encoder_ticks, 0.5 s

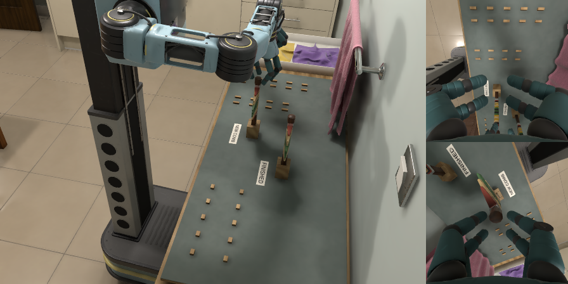R joints 84 1 -91 92 84 -89 -61, 370 92 243, 0 0 -100, -89 46 0, 32, tips 18 -24 131, 19 24 131, -19 24 131, -19 -24 131. L joints 68 75 -74 133 -97 90 61, 353 254 247, 0 0 -100, 100 6 0, 26, tips 19 21 109, 19 -21 109, -19 -21 109, -19 21 109. Torso joints 793. Base. Camera 527 -1064 976, -20 73 -66, 96 27 2
3009,2060,1009,3093,3007,1036,1349,32,18,-24,131,19,24,131,-19,24,131,-19,-24,131,2822,2900,1209,3565,939,3076,2740,26,19,21,109,19,-21,109,-19,-21,109,-19,21,109,793,0,0,2048

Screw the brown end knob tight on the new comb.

3020,2070,990,3144,3012,1053,648,32,18,-24,131,19,24,131,-19,23,131,-19,-23,130,2817,2899,1205,3563,932,3070,2740,27,19,21,109,19,-21,108,-19,-21,108,-19,21,108,797,0,0,2048
